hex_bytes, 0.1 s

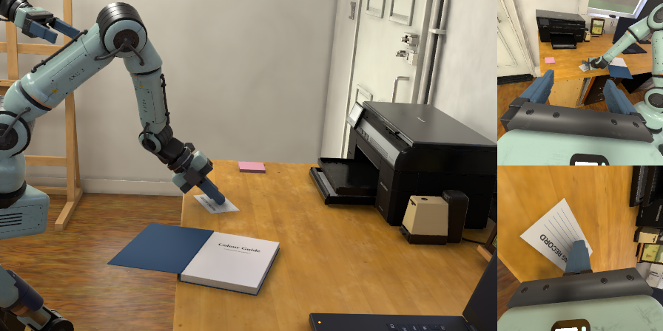R -36 547 1449, 72 69 5, 69 -72 5, 0. L -486 198 1689, 89 35 -28, -30 1 -95, 94. Camera 564, 2 30 95, 100 -7 0

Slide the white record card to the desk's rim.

88C7CA7CA7EF7DD81AFFF800800800800800800000
